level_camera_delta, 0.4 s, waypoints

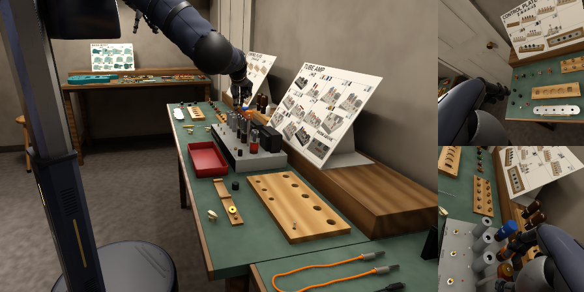R 76 271 1084, 3 100 9, 28 -9 96, 31, tips 17 23 124, 24 69 125, 6 69 125, -10 40 66, -22 39 59. L -354 -4 1445, 0 100 0, -72 0 -70, 96, tips 15 12 123, 21 -106 124, 4 -106 125, -13 -107 122, -28 -104 102. Base. Camera 450, 0 38 92, 100 0 0

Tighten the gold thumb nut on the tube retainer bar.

R503498500501495500496t498500500i500494500m500496500r500500500l500500499 L500500501 B500500500
